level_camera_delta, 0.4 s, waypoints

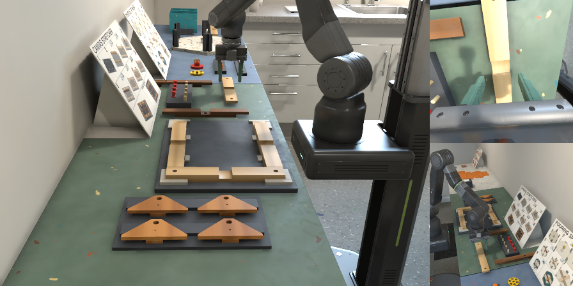R 64 486 1620, 0 100 0, 100 0 3, 60. Base. Camera 1396, 1 42 91, 100 -2 0

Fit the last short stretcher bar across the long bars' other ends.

R500538510500499500500 B500499500
